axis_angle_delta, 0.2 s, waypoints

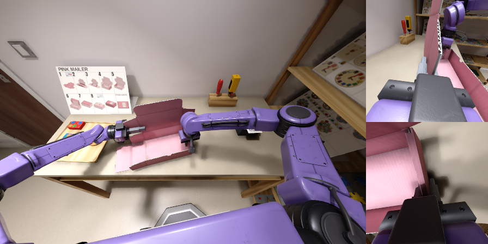R 461 -100 23, 13 1 -99, 8 -100 0, 15. L 530 121 125, 6 -100 -5, -99 -5 -14, 7. Base. Camera 125 -14 614, 63 -11 -77, -17 -99 0

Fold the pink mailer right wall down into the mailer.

right position: 0.9 0.2 0.4; rotation: 0.07 -1.00 -0.01 6.2; gripper: 1.3
left position: 0.0 -0.1 -0.2; rotation: 0.50 0.78 -0.37 0.2; gripper: 0.0
base: 0.0 0.0 0.0
